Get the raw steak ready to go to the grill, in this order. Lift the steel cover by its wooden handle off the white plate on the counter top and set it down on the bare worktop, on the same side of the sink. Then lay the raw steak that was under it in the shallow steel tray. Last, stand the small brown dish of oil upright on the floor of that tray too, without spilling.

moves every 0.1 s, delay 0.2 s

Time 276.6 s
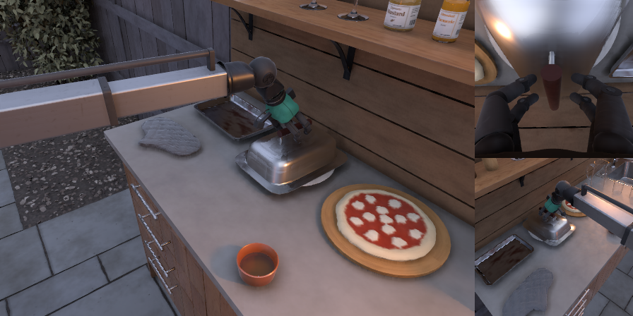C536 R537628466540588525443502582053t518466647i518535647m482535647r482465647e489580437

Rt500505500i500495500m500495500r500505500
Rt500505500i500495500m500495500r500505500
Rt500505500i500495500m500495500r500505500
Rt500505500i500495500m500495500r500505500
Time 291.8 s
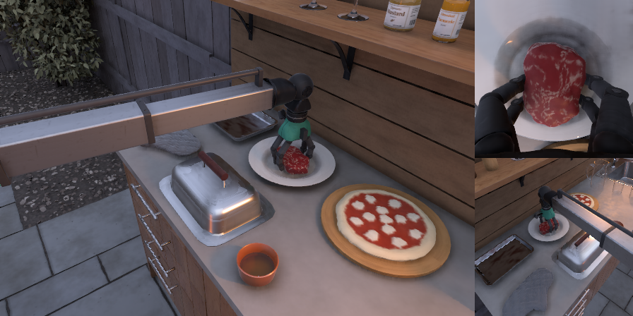C536 R541656465495600505590502543074t519455647i518546647m482540647r482453647e517597455

R500483500m500495499e501483500
R500477499m500499499e501479500
R500476500m500499500e501478500
R500481500m500498500e500482500
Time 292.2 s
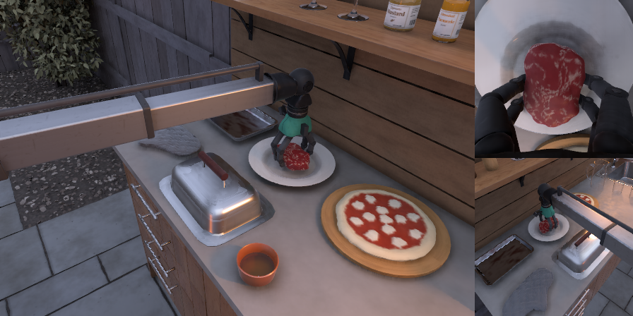C536 R541651465495600505590502543074t519455647i518546647m482540647r482453647e517594455

R500490500
hold
hold
hold
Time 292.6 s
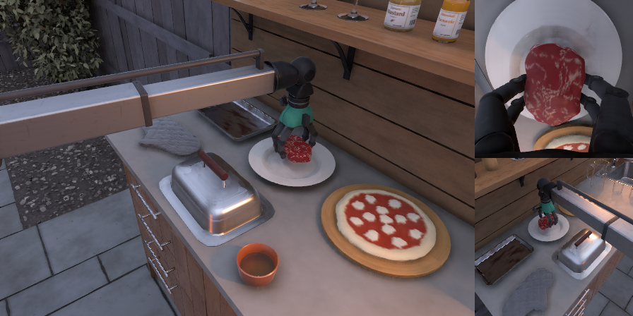C536 R541644465495600505590502543074t519455647i518546647m482545647r482453647e517586455

hold
R497500503
R492500512
R485500523500499500500
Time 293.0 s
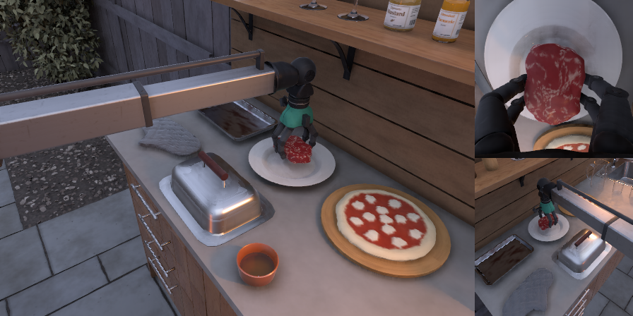C536 R541645465495600505590502543074t519456647i518546647m482545647r482453647e517586455

R478500534500498500500
R474499541500497500500
R472499544500497500500
R472500544500498500500
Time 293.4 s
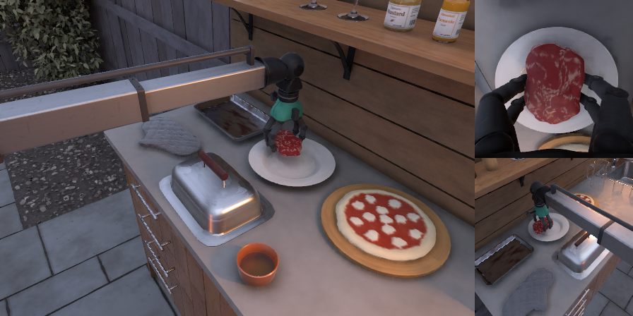C536 R535645475495600505589502545074t519456647i518546647m482545647r482453647e512586463

R472500543500498500500
R472500544500497500500
R473499543500497500500
R473500543501497500500
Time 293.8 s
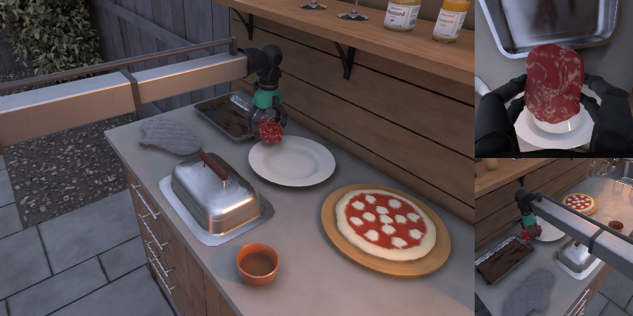C536 R521645497495600504587502549074t519456647i518546647m482545647r482453647e500586481

R472500543501497500500
R472500544500498501500
R473500544500498501500
R473500543500497500500
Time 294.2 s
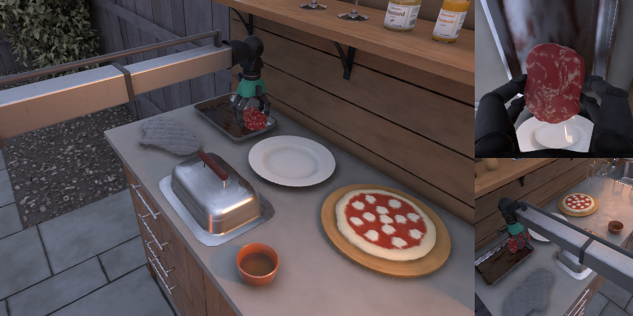C536 R509645516495600505585502553074t519456647i518546647m482545647r482453647e489586498

R472500543500497500500
R473500542501498500500
R476500538501498500500
R478499533500498500500
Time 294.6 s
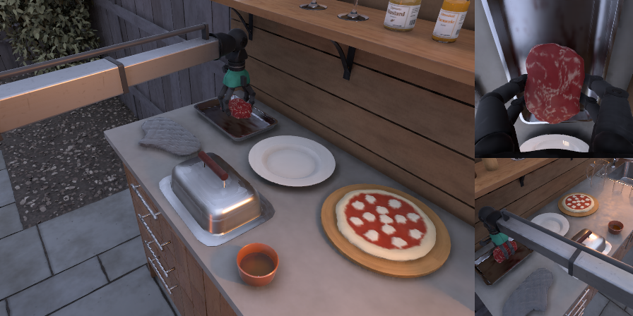C536 R498645533494600504583503555074t519456647i518546647m482545647r482453647e478586516

R484499525500498500500
R490499516
R495499507
hold
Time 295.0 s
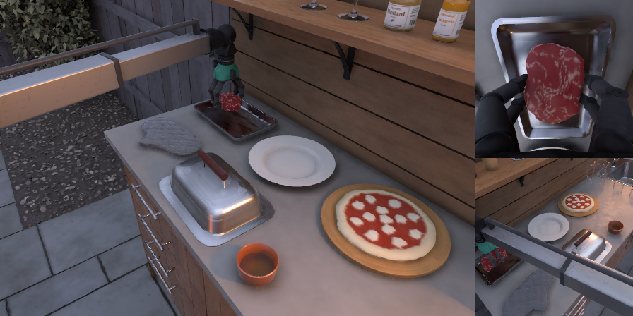C536 R488645548494600504581502558074t519456647i518546647m482545647r482453647e470586530

hold
hold
R500501500
R500507500e501509500
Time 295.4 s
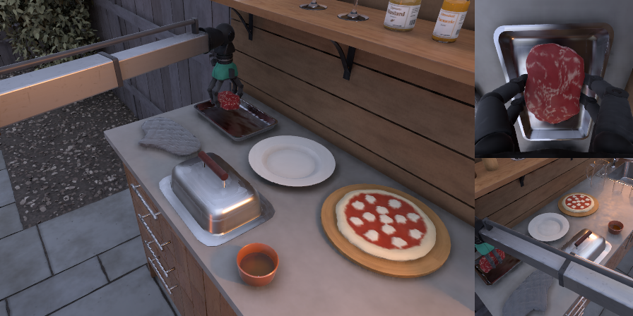C536 R487645549494600504581502558074t519456647i518546647m482545647r482453647e469586531

R500516500e500516500
R500522500e500521500
R500522500e500522500
R500518499e500519500
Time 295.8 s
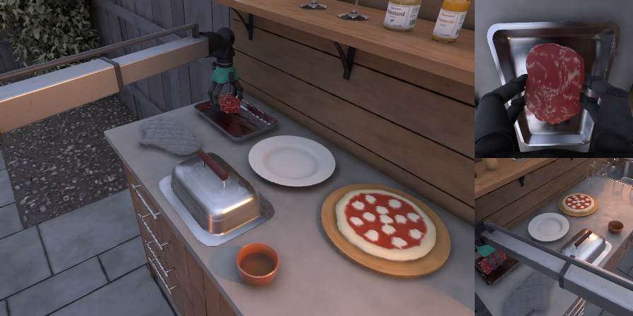C536 R487649549494600504581502558074t519456647i518546647m482545647r482453647e469590531

R500510499e500511500
Re500504500
hold
hold
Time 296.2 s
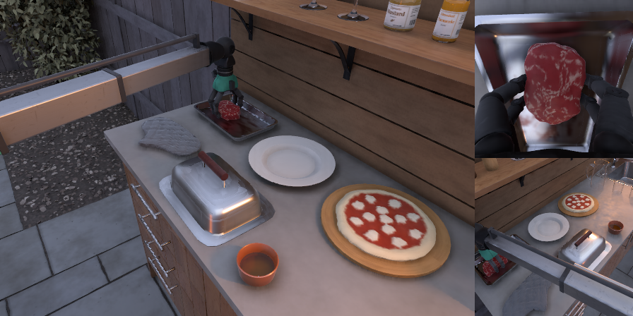C536 R487656549494600504581502558074t519456647i518546647m482545647r482453647e469597531

hold
R500500500t500493500i500505500m500505500r500496500
Rt500483499i500515500m500516499r500486500
Rt500478498i500520499m500521498r500480499
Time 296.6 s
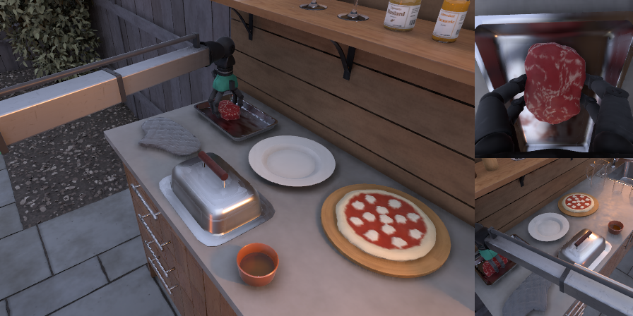C536 R487656549494600504581502558074t519455647i518546647m482546647r482453647e469597531

Rt500486499i500516499r500483499
R500501500t500497500i500505499m500505499r500495499
Ri500498500m500498501r500502500
Rt500503501
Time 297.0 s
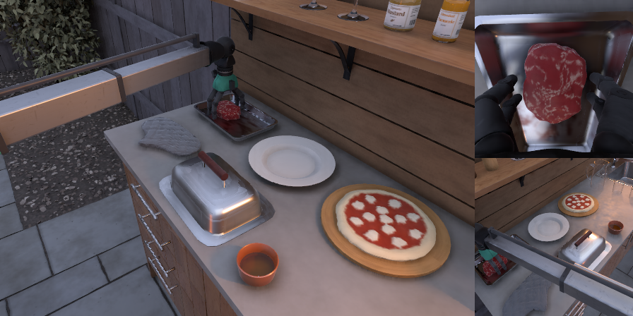C536 R487656549494600504581502558116t519434646i518566646m482566646r482433646e469597531

hold
Rr500501500
Rm500499500
hold
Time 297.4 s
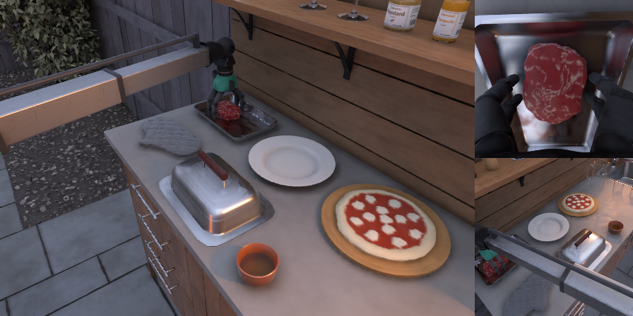C536 R487656549494600504581502558110t519437647i518563646m482563647r482437646e469598531

hold
hold
R500497500
R500490500e500490500
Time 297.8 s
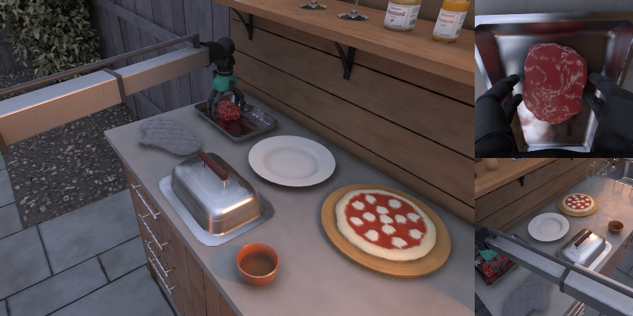C536 R487656549494600504581502558109t519438647i518563646m482562647r482437646e469598531

R500482500e500483500
R500476500e500479500
R500475500e500478500
R500478500e500478500
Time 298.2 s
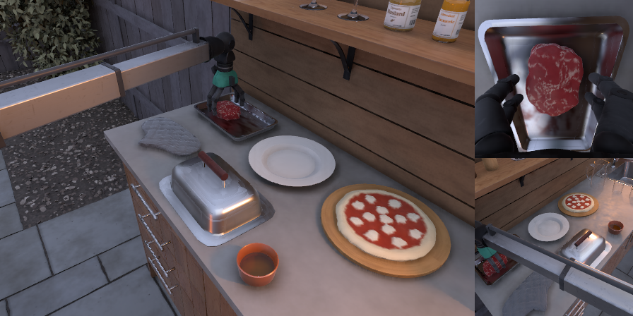C536 R487650549494600504581502558109t519438647i518563646m482562647r482437646e469593531

R500485500e500485500
hold
hold
Rt500497500i500502500m500503500r500498500
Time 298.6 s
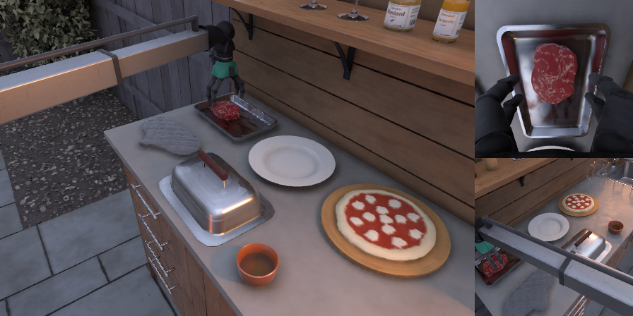C536 R487643549494600504581502558109t519438647i518563646m482562647r482437646e469584531

R503500492
R508500481
R514500467
R518500457
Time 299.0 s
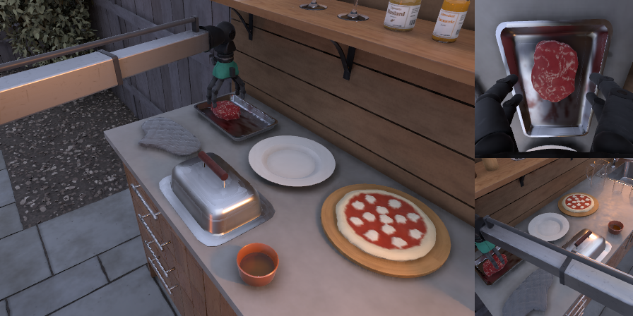C536 R488643547494600504581502558114t519435647i518565646m482565647r482436646e470585530

R520500451
R521500451
R521500452
R521500451
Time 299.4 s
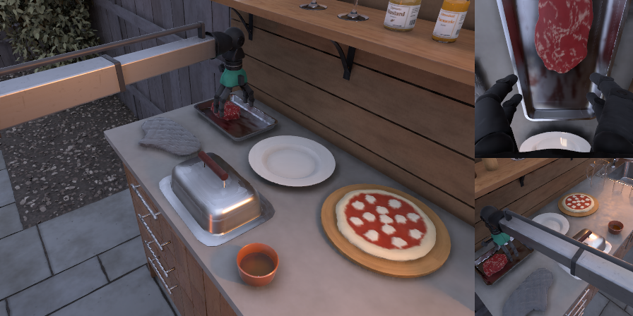C536 R495643531494600505581502558114t519435647i518565646m482565647r482435646e476585514

R521500451
R520500452
R520500452
R521500451
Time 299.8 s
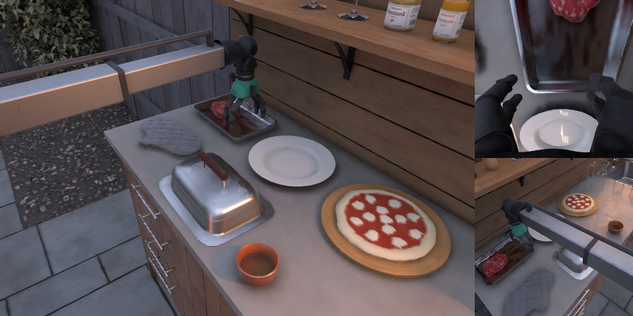C536 R505643509494600505581502558114t519435647i518565646m482565647r482435646e484585494

R521500451
R520500452
R520500451
R521500451
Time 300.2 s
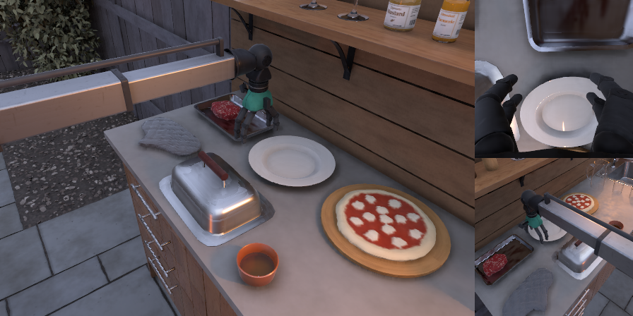C536 R515643485494600505581502558114t519435647i518565646m482565647r482435646e492585474

R521500452
R521500452
R520500451
R520500451
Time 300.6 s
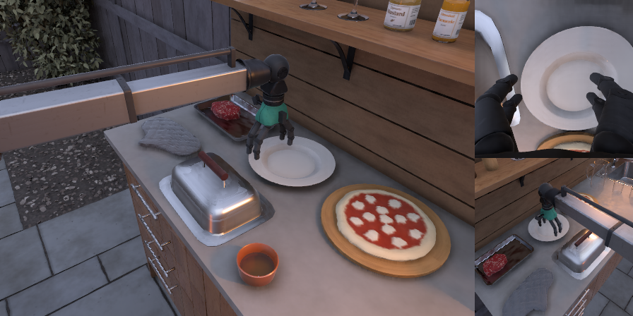C536 R523643466494600505581502558114t519435647i518565646m482565647r482435646e500585455

R520500452
R520500451
R516500450
R511500449
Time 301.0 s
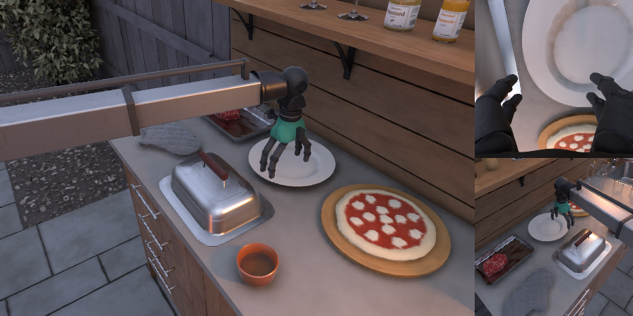C536 R534643442494600505581502558114t519435647i518565646m482565647r482435646e508585435

R503500448
R496500448
R488500449
R482500451
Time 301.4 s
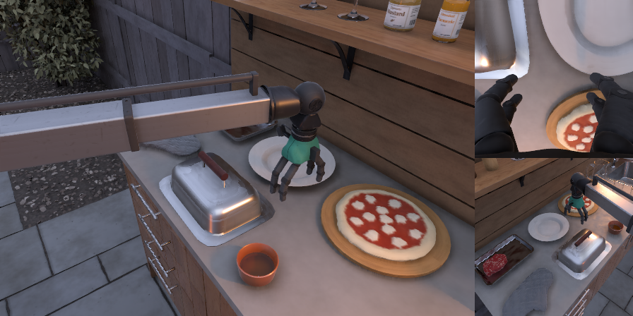C536 R537643419494600505581502558114t519435647i518565646m482565647r482435646e512585415

R476500454
R473500455
R472500455
R472500456
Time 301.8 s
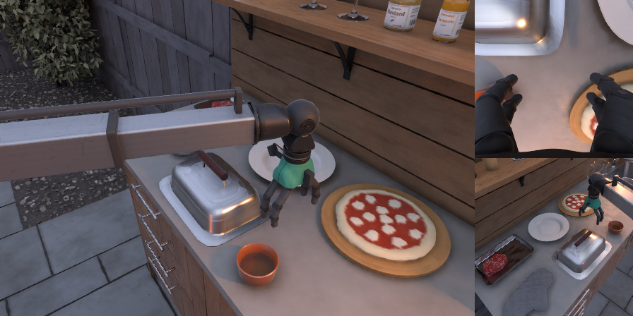C536 R529643398494600505581502558114t519435647i518565646m482565647r482435646e504585395

R472500456
R472500456
R478500464
R485500476
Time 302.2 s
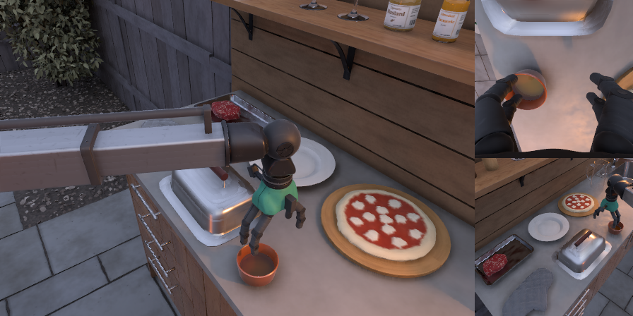C536 R516643378494600505581502558114t519435647i518565646m482565647r482435646e491585377

R491500486
R493500489
R496500494
hold
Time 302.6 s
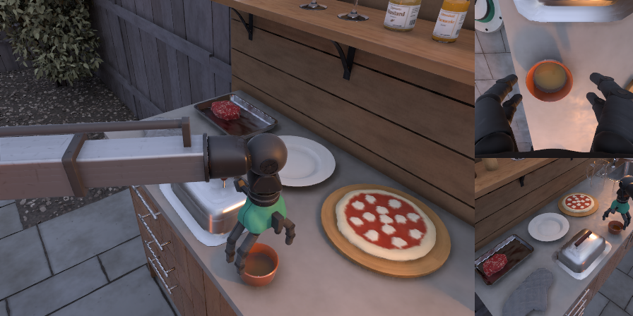C536 R510643368494600505581502558114t519435647i518565646m482565647r482435646e484585366

hold
R500500499
R498500497
R496500496
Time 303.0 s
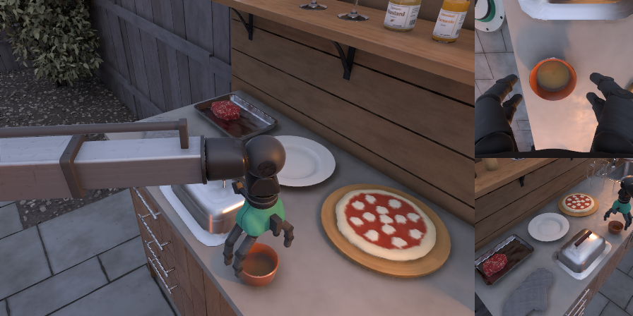C536 R509643367494600504581502558114t519435647i518565646m482565647r482435646e483585365

hold
hold
hold
R500501500
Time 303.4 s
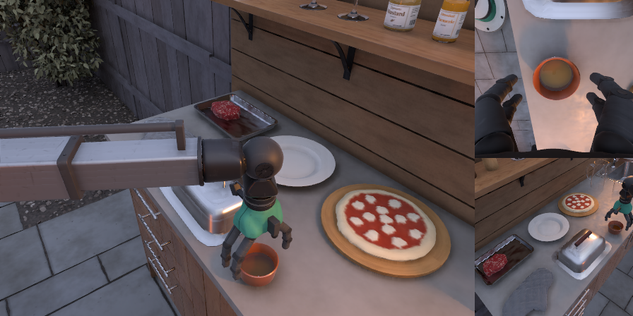C536 R508643365494600504581502558114t519435647i518565646m482565647r482435646e482585364

R500507500e500507500
R500516500e500515500
R500522500e500521500
R500522500e500522500
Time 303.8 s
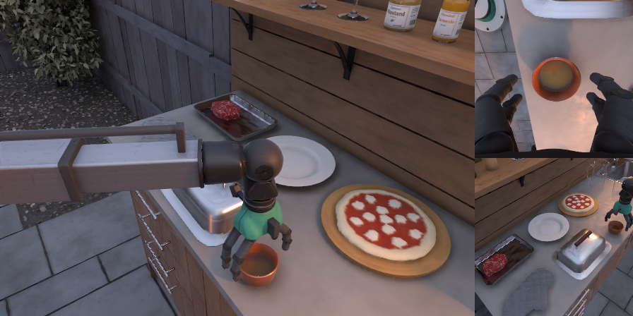C536 R508645365494600504581502558114t519435647i518565646m482565647r482435646e482586364

R500517500e500517500
R500509500e500509500
hold
hold
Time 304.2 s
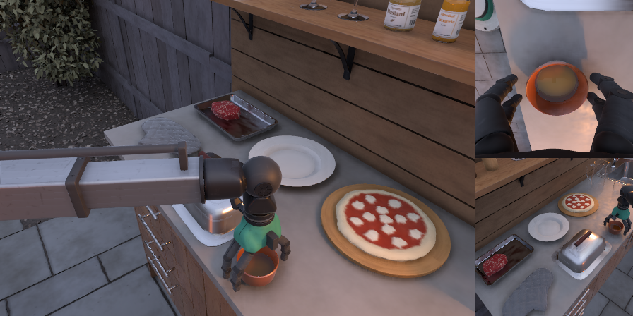C536 R508653365494600504581502558114t519435647i518565646m482565647r482435646e482595364

Rt500504500i500496500m500498500r500503500
Rt500512500i500488500m500489500r500512500
Rt500513500i500487500m500488500r500513500
Ri500487500m500489500r500513500
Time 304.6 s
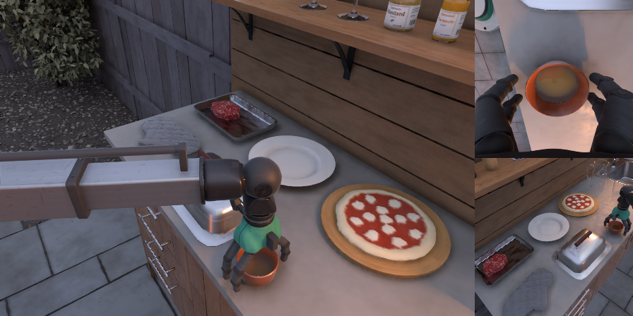C536 R508653365494600504581502558110t519437647i518563646m482564647r482437646e482595364

Rt500504500i500487500m500489500r500513500
Rt500503500i500499501m500488500r500513501
Rt500505500m500488500r500505501
Rt500507500m500495500r500499500
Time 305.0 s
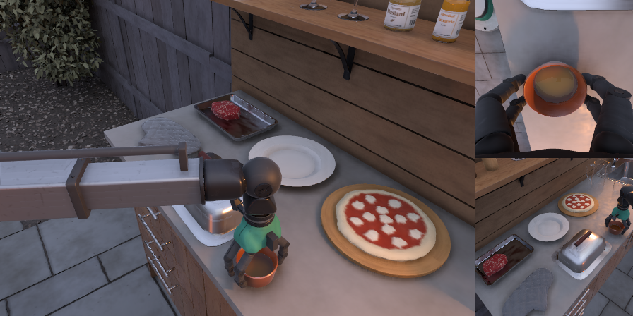C536 R508653365494600504581502558083t519449647i518548646m482549647r482454646e482595364

Rt500509500i500501500m500501500
Rt500498500i500499500m500498500r500501500
Rt500503500i500489500m500487499r500512499
Rt500510499i500478498m500475496r500523497
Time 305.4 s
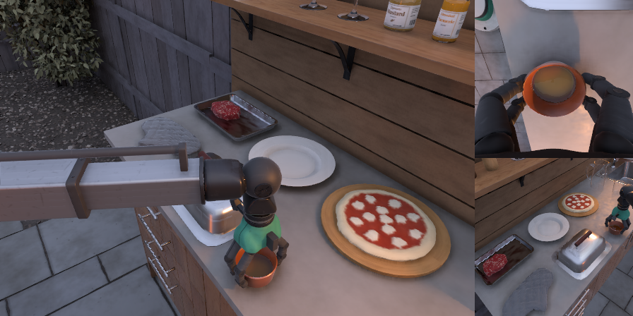C536 R508653365494600504581502558079t519455647i518551647m482546647r482454647e482595364

Rt500518498i500472497m500470495r500529495
Ri500476497
Ri500476497m500472495
hold
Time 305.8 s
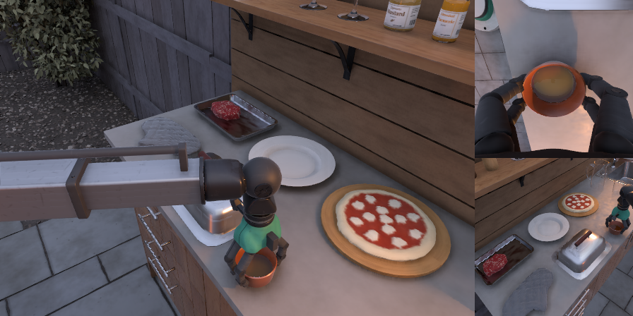C536 R508653365494600504581502558074t519455647i518545647m482543646r482457646e482595364

hold
R500498500
R500492500e500492500
R500484500e500484500
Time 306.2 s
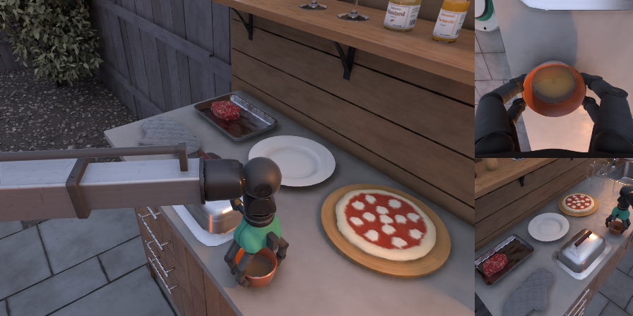C536 R508653365494600504581502558074t519456647i518545647m482543646r482457646e482595364

R500478500e500480500
R500477500e500478500
R500481500e500481500
R500488500e500489500
